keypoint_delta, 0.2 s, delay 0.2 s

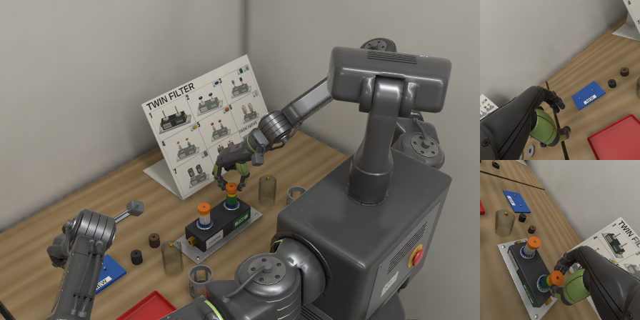R -18 910 1036, 0 100 0, -97 0 25, 26, tips 15 25 124, 24 66 125, 6 66 126, -10 43 56, -22 42 51. L -312 839 696, -1 100 0, 72 1 -69, 35, tips 15 -22 124, 24 -72 125, 7 -72 126, -10 -40 66, -21 -39 60. Base. Camera 1862, 0 62 78, 100 -1 0

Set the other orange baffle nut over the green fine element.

R501506500483501498516501502t501513497i499494498m500494498r500500499l500500499 L500500500504500497497500503t500500500i500500500r500500500l500500499 B500500500
